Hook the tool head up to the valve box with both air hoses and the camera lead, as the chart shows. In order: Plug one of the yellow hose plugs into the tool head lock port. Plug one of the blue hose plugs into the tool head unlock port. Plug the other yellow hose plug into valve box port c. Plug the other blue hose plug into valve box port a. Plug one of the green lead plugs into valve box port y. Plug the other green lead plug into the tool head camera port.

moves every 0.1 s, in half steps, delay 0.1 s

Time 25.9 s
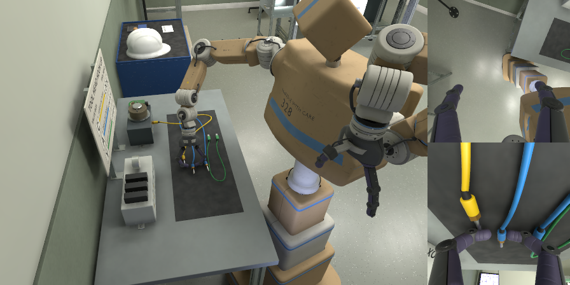C541 R473743487506588453599500513023t500480630i500519630e490641555 L567625359500600500454500589126t500575646i500426647e623562358

hold
hold
Rt500505500i500495500
hold
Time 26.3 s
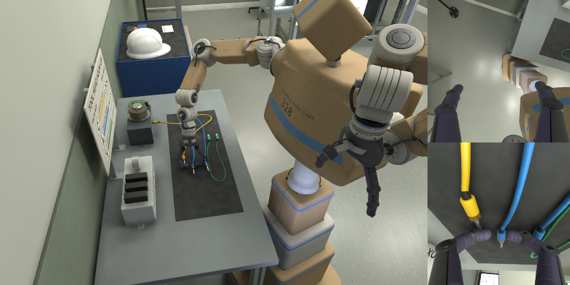C541 R473743487506588453599500513022t500480630i500519630e490641555 L567624359500600500454500589126t500575646i500426647e623562358

Ri500495500
Rt500503500i500501500
Rt500503500
Rt500503500i500502500
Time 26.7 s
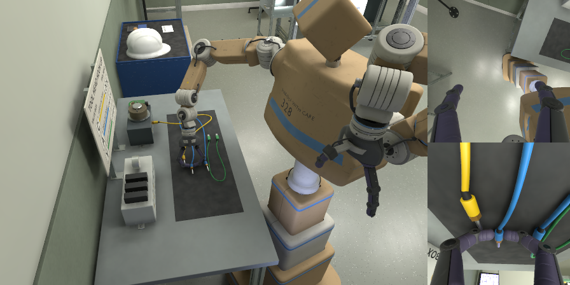C541 R473743487506588453599500513013t500485630i500515630e490641555 L567624359500600500454500589126t500575646i500426647e623562358

R502498500t500503500
Rt500504500
Rt500500499i500498499
Rt500506495i500487493
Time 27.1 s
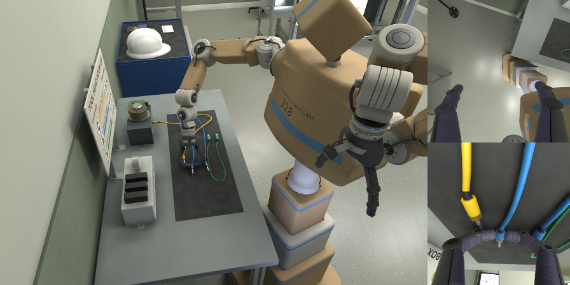C541 R473743487506588453599500513011t500489630i500517630e490641555 L567624359500600500454500589126t500575646i500426647e623562358

Rt500512491i500478486
Rt500510493i500482489
R502492500t500506497i500489495
R502480500i500490496
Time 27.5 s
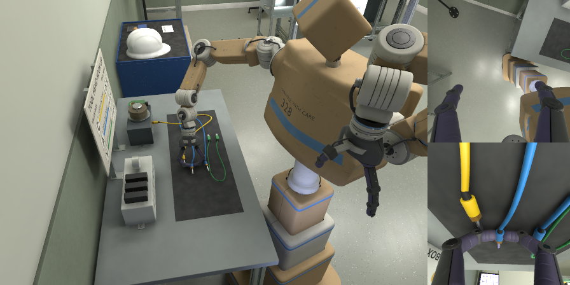C541 R473743487506588453599500513008t500489628i500514629e490642555 L567624359500600500454500589126t500575646i500426647e623562358

R502464500
R502442500t500507497i500489495
R498424508500506500500
R491412522500520500500t500509495i500486493
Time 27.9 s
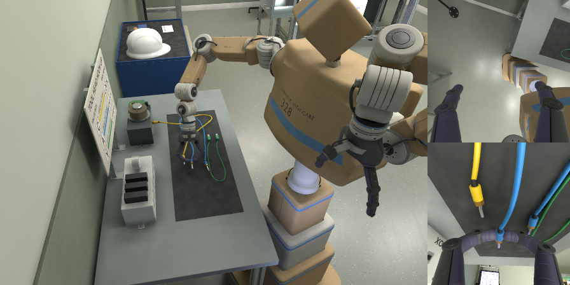C541 R473734488505588453599500512008t500489629i500514630e491638558 L567624359500600500454500589126t500575646i500426647e623562358

R484418541500534498500t500511493i500483490
R473446561500550498500t500512492i500480488
R467478572500562498500t500514491i500478486
R464494576500566500500t500515489i500476483
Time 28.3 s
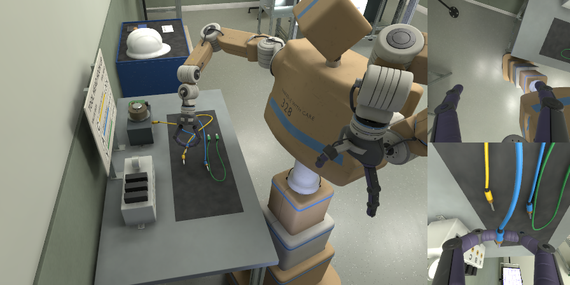C541 R468720498492588454599500483008t500489629i500514630e498631569 L567624359500600500454500589126t500575646i500426647e623562358

R463496574500564500500t500516488i500475482
R463496574500564500500
R465498572500564502500
R465498572500564502500
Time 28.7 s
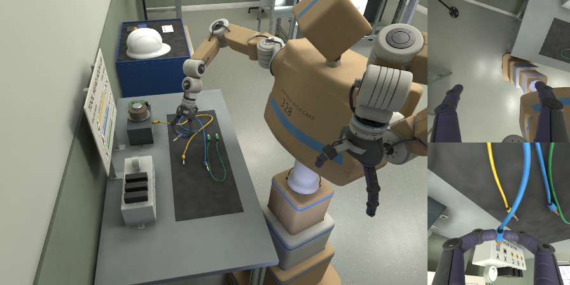C541 R459720514472588462579499439007t500489629i500514630e507630577 L567624359500600500454500589126t500575646i500426647e622562358

R465496572500564500500t500514490i500477485
R465496572502564500500t500516489i500475483
R463504570502562500500
R459518560500556502500
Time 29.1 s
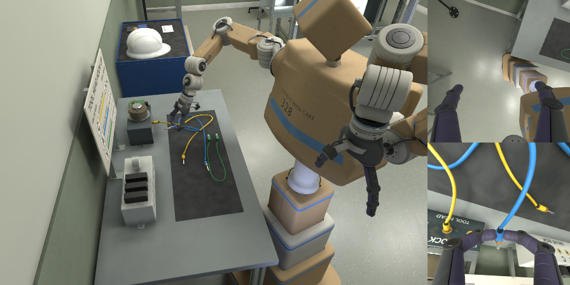C541 R451720530458588480543499409007t500490629i500514630e511629580 L567624359500600500454500589126t500575646i500426647e622562358

R458530546500544502500t500516488
R467536524502526500500e463512472
R478534507502510500500e467508474
R486522499
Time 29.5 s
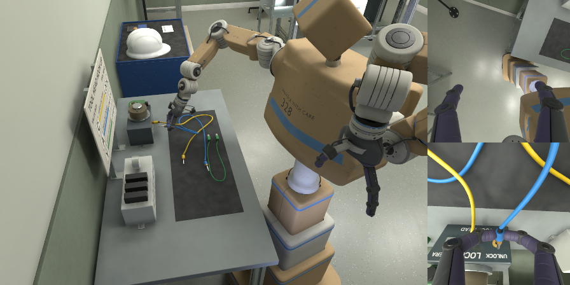C541 R442728539454588492517499401007t500490629i500514630e507631577 L567624359500600500454500589126t500575646i500426647e622562358

R496514498
R502506498t500515489i500476483
R502502498t500512492i500481488
Rt500508494i500486492
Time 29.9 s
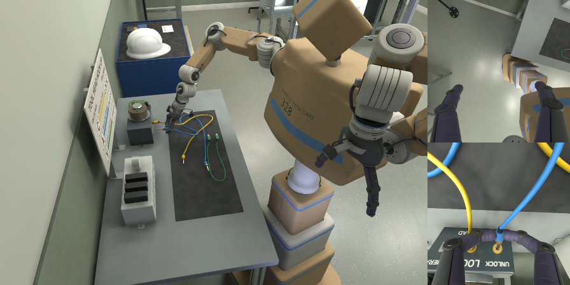C541 R441731539454588492516500401007t500490629i500514630e504632574 L567624359500600500454500589126t500575646i500426647e623562358

Rt500507496i500488494
hold
hold
R502496500
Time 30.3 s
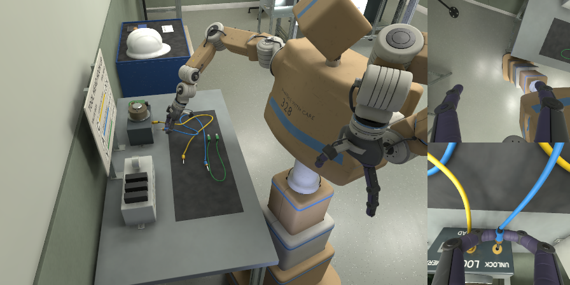C541 R440731539454588492516500401008t500489630i500513630e503632574 L567624359500600500454500589126t500575646i500426647e623562358

hold
hold
hold
hold
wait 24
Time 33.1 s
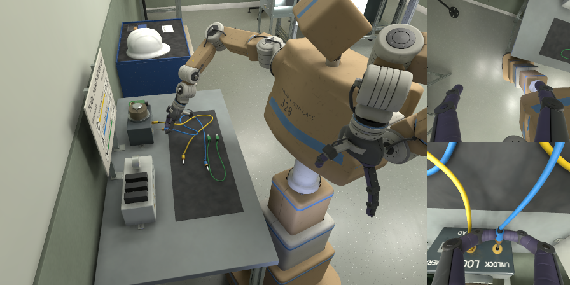C541 R440731539454588492516500401008t500489630i500513630e503632574 L567624359500600500454500589126t500575646i500426647e623562358

R492496498502496494500
R480494499502494490500
R472494497502496492500
R470494495
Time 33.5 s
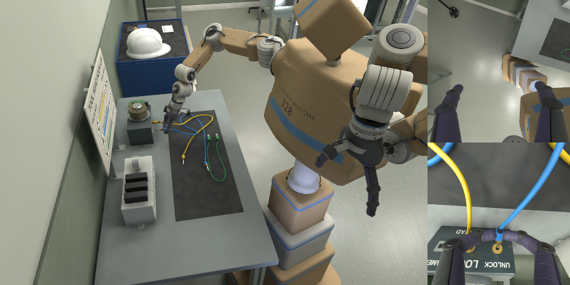C541 R437731539458590492519500402008t500489630i500513630e501632572 L567624359500600500454500589126t500575646i500426647e623562358

R472496493502500498500
R474496493
R476494495t500508494i500487493
R476494493t500510493i500485491
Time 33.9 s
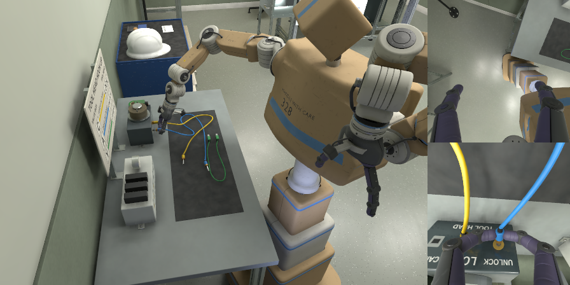C541 R432731538460591492519500402008t500489630i500513630e497633568 L567624359500600500455500589126t500575646i500426647e623562358

R476494495t500512492i500482489
R472494493t500513491i500479487
R470494493t500514490i500477485
R470492491t500516489i500475482
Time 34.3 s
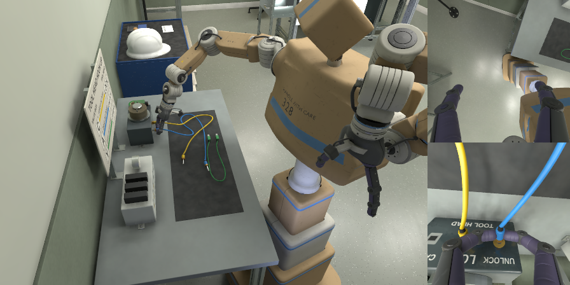C541 R429731537460591493519500402008t500489629i500514630e495634565 L567624359500600500455500589126t500575646i500426647e622562358

hold
hold
R488492497
hold
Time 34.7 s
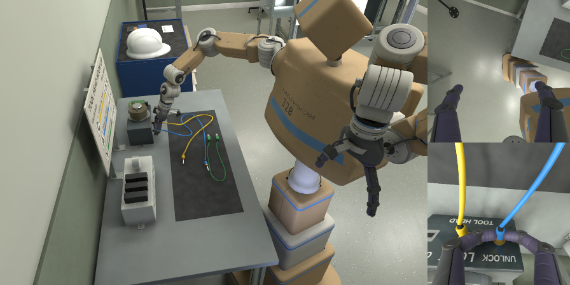C541 R427731537460591493519501402008t500490629i500514629e494634564 L567624359500600500455500589126t500575646i500426647e622562358

hold
R492492496
R498492496
R502492498498500502500
R506492498
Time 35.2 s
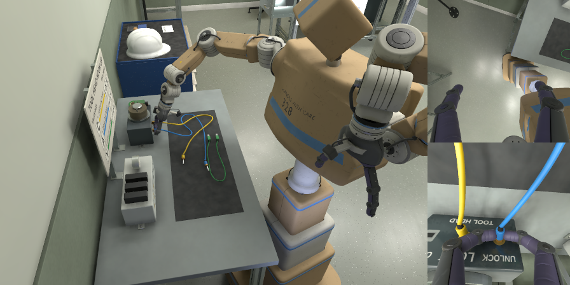C541 R427731537460591493519500402008t500490629i500514629e494634564 L567624359500600500454500589126t500575646i500426647e622562358

hold
R506494500
hold
hold
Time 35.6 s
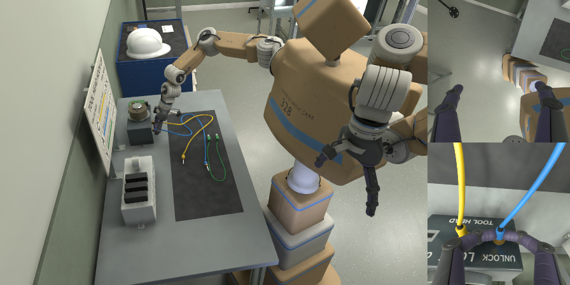C541 R427731537459591492519500402008t500489629i500514630e495634565 L567624359500600500454500589126t500575646i500426647e623562358

hold
R504494500t500513492i500480488
R502494498t500504498i500492497
Rt500499500i500501500
R502492500t500497500i500503500
R504484500t500495500i500505500
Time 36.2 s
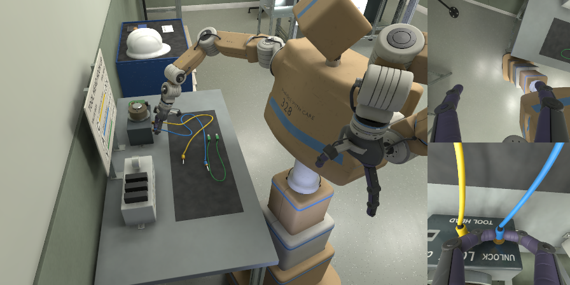C541 R428731537459591492519500402010t500488630i500515630e495634565 L567624359500600500454500589126t500575646i500426647e623562358

R508472500t500491501i500506500
R524456503t500494500i500503500
R540444502500496500500
R553448485500476502500
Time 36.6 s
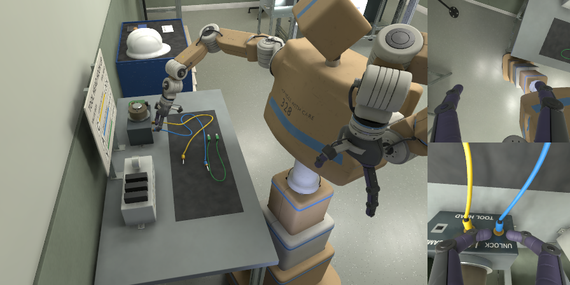C541 R431724537459591492519500402023t500480630i500520630e498631568 L567625359500600500454500589126t500575646i500426647e623562358

R559464467500456502500
R556480453500444500500
R548492448498438500500
R542496446498438502500
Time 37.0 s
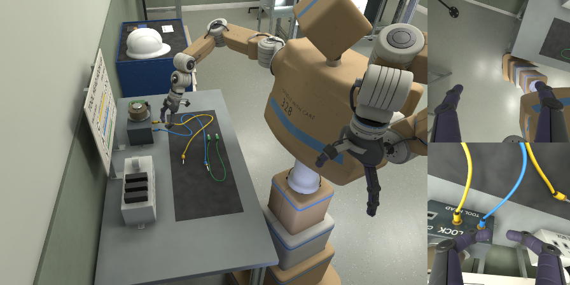C541 R442718530463590479549501413023t500480630i500520630e505628575 L567624359500600500454500589126t500575646i500426647e623562358

R541496444496436502500
R543498444496436500500
R543498444498436500500
R541496446498438502500
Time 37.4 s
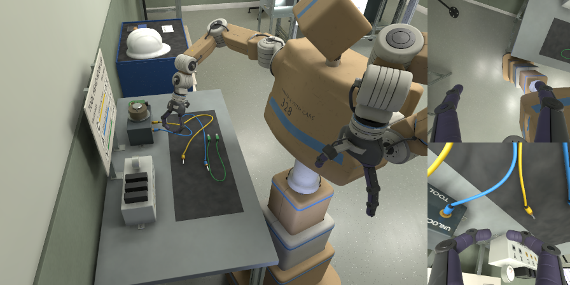C541 R450718518475590463583500445023t500480630i500520630e505629576 L567624359500600500454500589126t500575646i500426647e623562358

R539498446496438500500e473496477
R539508446496438500500
R537520446498440500500
R532546460498456500500
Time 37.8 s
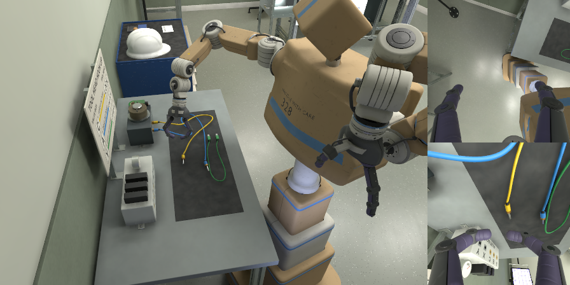C541 R459720506494589454599500487023t500480630i500520630e500629571 L567624359500600500454500589126t500575646i500426647e623562358

R519564475498474500500
R510558490500488500500
R506542498
R504526502
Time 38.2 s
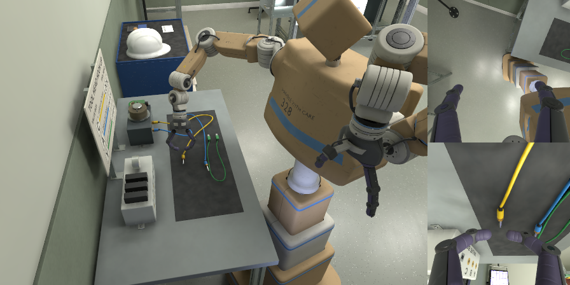C541 R462732501503588453600499505023t500480630i500520630e494633563 L567624359500600500454500589126t500575646i500426647e623562358

R502516500
R502508500
R502502500
hold
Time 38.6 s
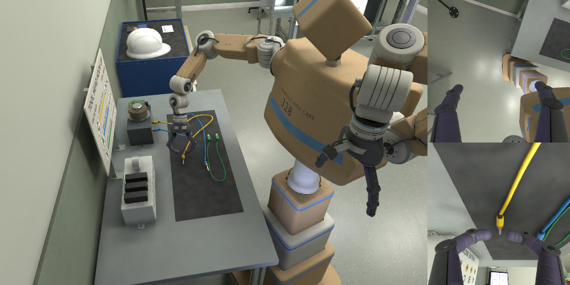C541 R462736501503588453600500505023t500480630i500520630e493636562 L567624359500600500454500589126t500575646i500426647e623562358

hold
R504506498500496500500
R506514498500494502500
R506522498500494502500
R504522498
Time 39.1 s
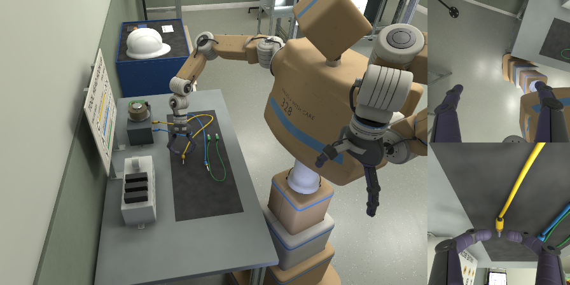C541 R463738501503588453600500507023t500480630i500520630e492637561 L567624359500600500454500589126t500575646i500426647e623562358

R502518500
R502510500
R502506500500500500500
R502502500
